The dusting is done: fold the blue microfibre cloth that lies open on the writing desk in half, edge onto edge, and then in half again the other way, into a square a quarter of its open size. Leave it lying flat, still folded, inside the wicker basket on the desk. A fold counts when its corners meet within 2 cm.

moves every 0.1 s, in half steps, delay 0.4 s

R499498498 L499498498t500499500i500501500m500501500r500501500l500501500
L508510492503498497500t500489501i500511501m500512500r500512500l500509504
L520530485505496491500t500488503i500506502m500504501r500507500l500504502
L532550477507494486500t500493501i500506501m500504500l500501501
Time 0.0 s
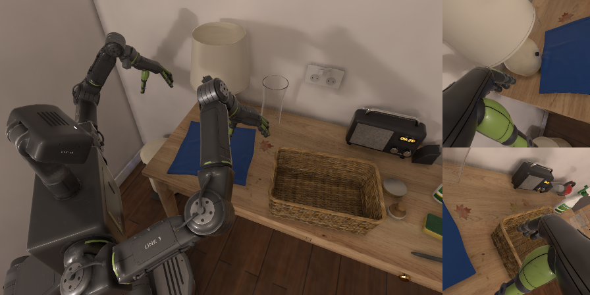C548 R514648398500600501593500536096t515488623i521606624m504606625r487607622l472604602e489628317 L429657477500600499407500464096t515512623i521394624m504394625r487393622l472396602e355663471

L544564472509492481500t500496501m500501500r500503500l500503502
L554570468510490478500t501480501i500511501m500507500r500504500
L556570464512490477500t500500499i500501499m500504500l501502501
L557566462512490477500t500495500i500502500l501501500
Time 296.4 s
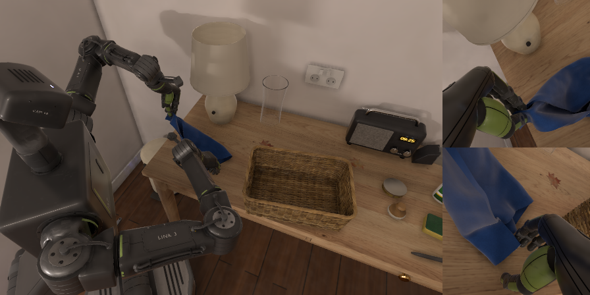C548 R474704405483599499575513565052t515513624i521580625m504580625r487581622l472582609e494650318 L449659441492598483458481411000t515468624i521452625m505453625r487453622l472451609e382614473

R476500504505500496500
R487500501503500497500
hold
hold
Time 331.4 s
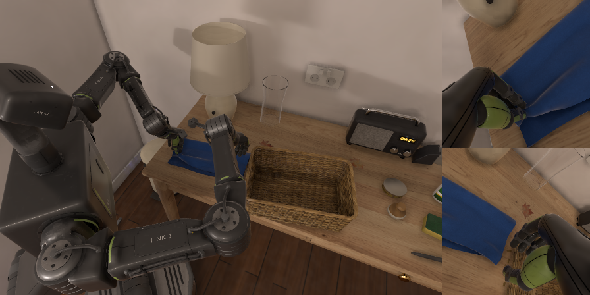C548 R502677400498599489546511588031t515524624i521570626m504570625r487570621l473572609e498627308 L449705433495599487458486410000t515461626i521448626m503451625r488453621l472451609e395630474

L508466518493500503500
L512466523
L514470527502500499500e485486500
L516474530507500497500
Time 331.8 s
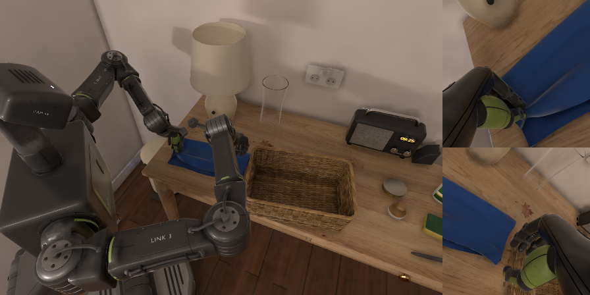C548 R502677400498599489546511588031t515524624i521570626m504570625r487570621l473572609e498627308 L449702435493599485459483411000t515461626i521448626m503451625r488453621l472451609e392628474

L514478531509500496500
L513484529511500495500
L511488526513500494500
L508492518511500495500
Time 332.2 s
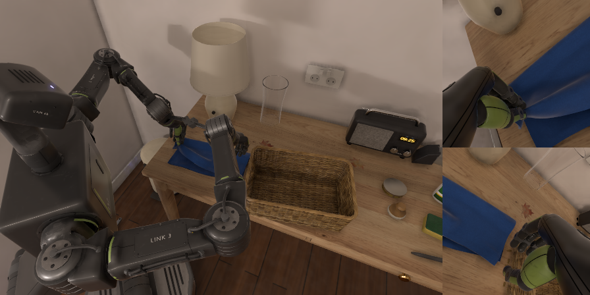C548 R502677400498599489546511588031t515524624i521570626m504570625r487570621l473572609e498627308 L453695441493599484459483411000t515461626i521448626m503451625r488453621l472451609e388626475

L505496511507500497500
L500498500498500501500
L494500492489500505500
L491504484480500509500
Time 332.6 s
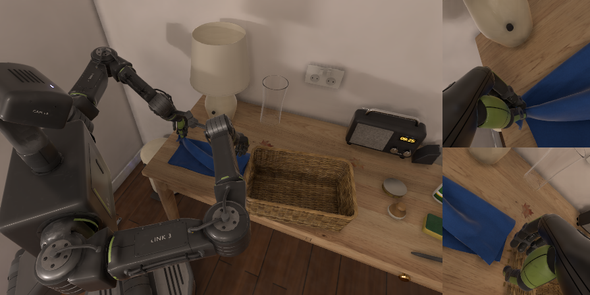C548 R502677400498599489546511588031t515524624i521570626m504570625r487570621l473572609e498627308 L455693447496600491458490410000t515461626i521448626m503451625r488453621l472451609e386626475

L489508481474500511500
L488510479471500513500
L488512479473500512500
L489516481474500511500
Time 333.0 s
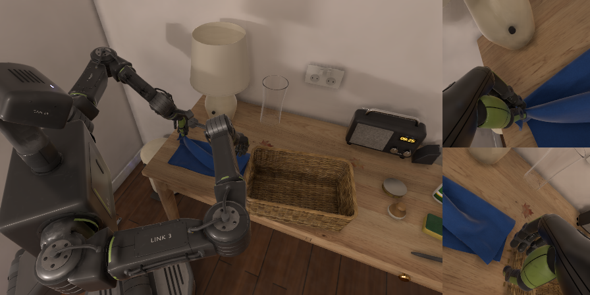C548 R502677400498599489546511588031t515524624i521570626m504570625r487570621l473572609e498627308 L455693447494599487458486410000t515461626i521448626m503451625r488453621l472451609e385626475

L488518483478500510500
L490514487484500507500
L493510490491500504500
L497504493495500502500
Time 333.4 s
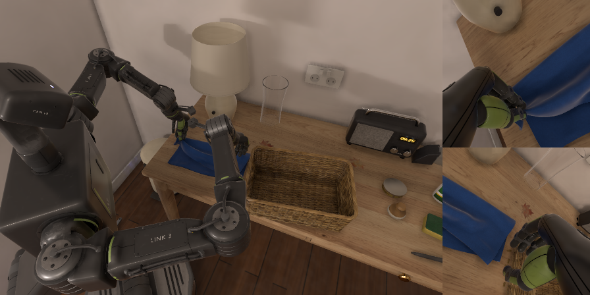C548 R502677400498599489546511588031t515524624i521570626m504570625r487570621l473572609e498627308 L452697442484592465461462416000t515461626i521449626m503451625r488453621l472451609e383627475

hold
hold
hold
R499508503505494496500t500502500i500498500r500498500l500498500
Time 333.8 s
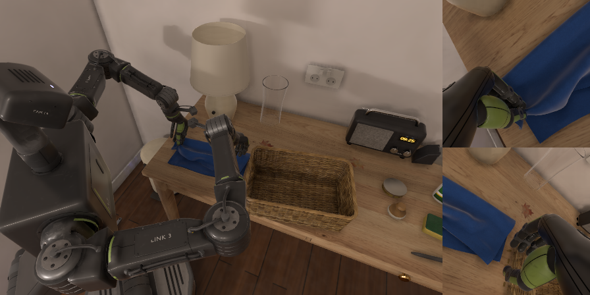C548 R502677400498599489546511588031t515524624i521570626m504570625r487570621l473572609e498627308 L450700440481589458463454420000t515461626i521449626m503451625r488453621l472451609e383629475

R499520507509486490500t501510498i500493498m500498499
R500536509511480486500t500504500i500497500m500499500
R500544511514476483500t501511497i500494498m500496499
R500550509516474482500t500499500i500501500m500500501
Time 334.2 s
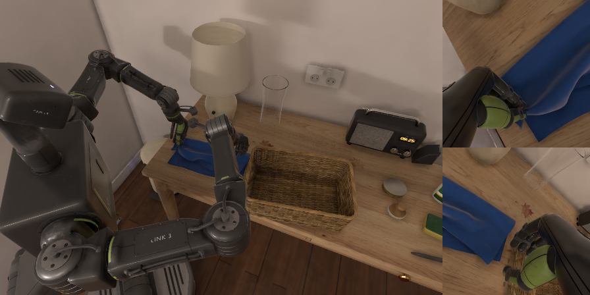C548 R502679401500600491543508590029t515525624i521569625m504570625r487569621l473571609e498628307 L450700440481588457463453420000t515461626i521449626m503451625r488453621l472451609e383629475

R499552507516474482500t499495502i500502501m500499501
R500554504514474483500t499493502
R499556503514476483500i500502501
R501556502512482484500
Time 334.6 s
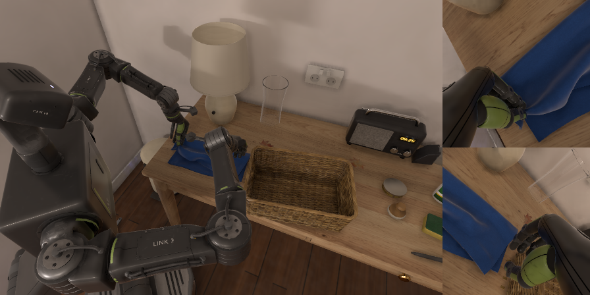C548 R502687404512599501529496596017t516534622i521563624m504567624r487568621l473570609e499635304 L450700440481588457463453420000t515461626i521449626m503451625r488453621l472451609e383629475

R502552499508488488500
R502540499506492493500
R501526497505496496500
R499512498
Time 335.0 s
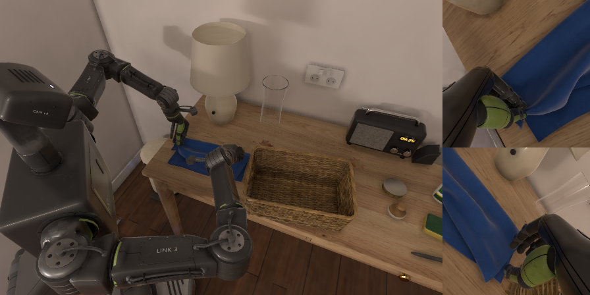C548 R503701405524596514510483598025t515527624i521567626m504567626r487568621l473570609e498644301 L450700440481588457463453420000t515461626i521449626m503451625r488453621l472451609e383629475

hold
hold
hold
R499504498
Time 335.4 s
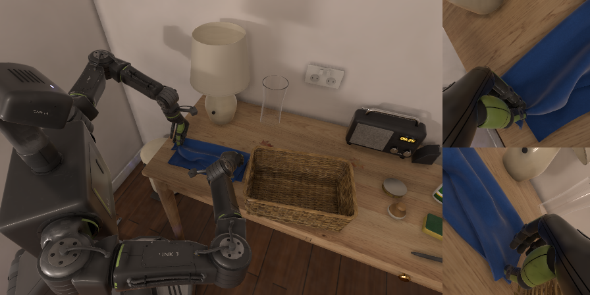C548 R504706406526595517507481598026t515527624i521567626m504567626r487568621l473570609e498649300 L450700440481588457463453420000t515461626i521449626m503451625r488453621l472451609e383629475

R499512498
R499516498
R501512497
R501508497
R498504496
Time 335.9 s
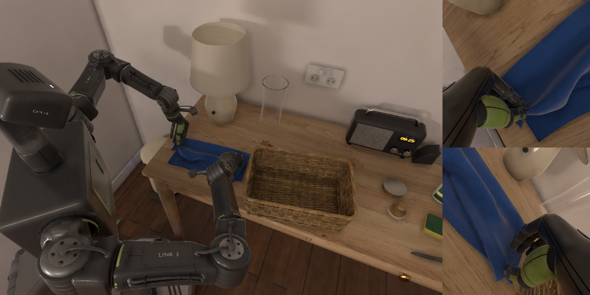C548 R503708406526595517507481598026t515527624i521567626m504567626r487568621l473570609e497650300 L450700440481588457463453420000t515461626i521449626m503451625r488453621l472451609e383629475

hold
hold
hold
R499500498
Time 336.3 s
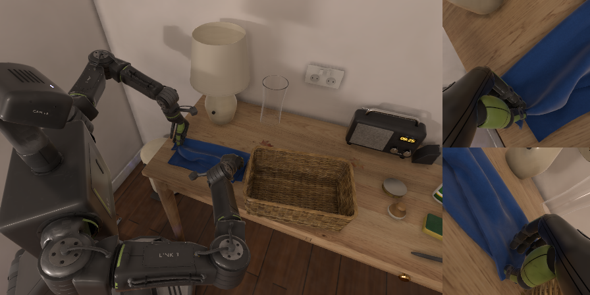C548 R504710406526595517507481598025t515527624i521567626m504567626r487568621l473570609e497652300 L450700440481588457463453420000t515461626i521449626m503451625r488453621l472451609e383629475

R499504498
hold
Rt501499501
hold
Rt501498501
hold
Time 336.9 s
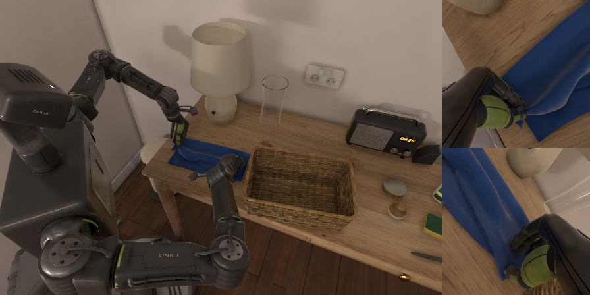C548 R504711406526595517507481598025t515527624i521567626m504567626r487568621l473570609e497652300 L450700440481588457463453420000t515461626i521449626m503451625r488453621l472451609e383629475

R500500496505500498500t501498500 L497498493
R502498495509500496500 L494500487498502501500
R503498492511500495500 L493502484
R506500493512500497500 L492504482496500502500
R510500493507500497500t500498500 L492506482
R514500492503500497500 L494506481495500504500
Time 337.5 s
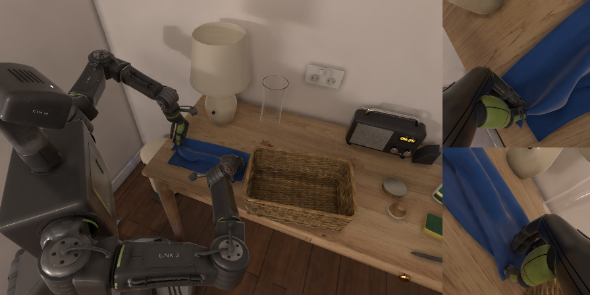C548 R504710406527594519506479597025t515527624i521567626m504567626r487568621l473570609e497654298 L450700439481588457463453420000t515461626i521449626m503451625r488453621l472451609e383629475

R518500492500500496500 L495508483495500504500
R518500492 L495508485496500502500e506496499
R516500493501500497500t499497501 L495506489496500502500
R513500494501500497500 L499502492
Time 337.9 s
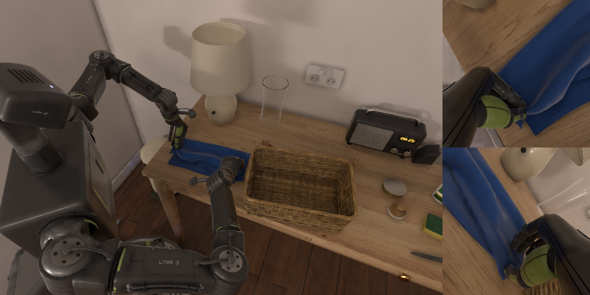C548 R505710405530592524506473596025t516527624i521567626m504567626r487568621l473570609e496656295 L448701435480587455463451421000t515461626i521449626m503451625r488453621l472451609e384629475

L498500495
hold
hold
L499498498
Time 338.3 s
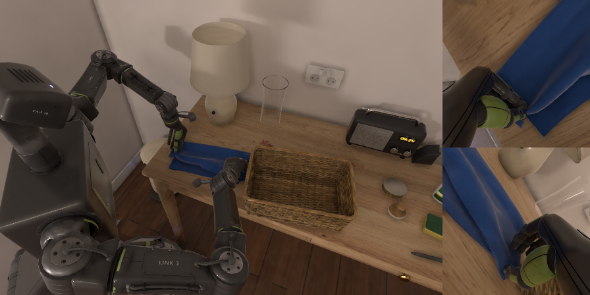C548 R509710404532592525505472596025t516527624i521567626m504567626r487568621l473570609e496655295 L448703433478585452464447423000t515461626i521449626m503451625r488453621l472451609e385629475

L499496498
L502486499504500498500
Rt499497501 L504474500509500496500
L506460499513500494500
Rt498497500 L511452500515500494500
